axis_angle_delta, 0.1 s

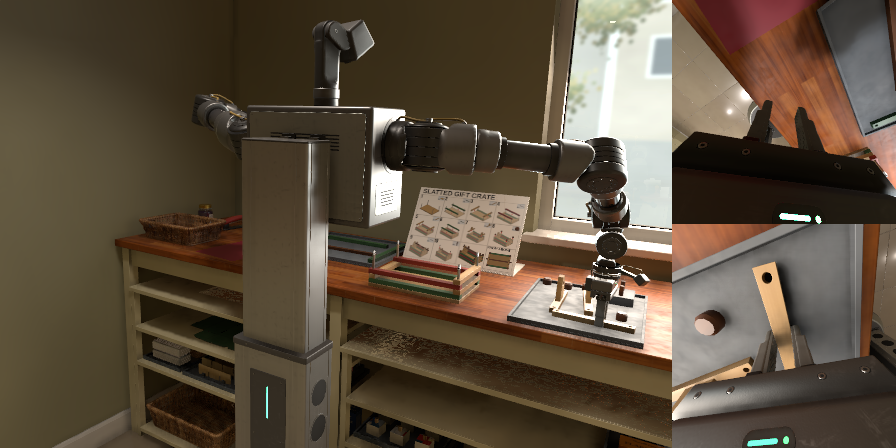R 423 -632 20, 0 0 -100, -100 8 0, 21. L 434 455 211, 0 0 -100, 70 -71 0, 33. Base. Camera -1060 -709 515, 84 51 -19, 52 -85 3

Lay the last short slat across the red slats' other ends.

right position: 0.1 0.2 2.5; rotation: -0.14 -0.93 -0.34 0.1; gripper: 0.0
base: 0.0 0.0 0.0
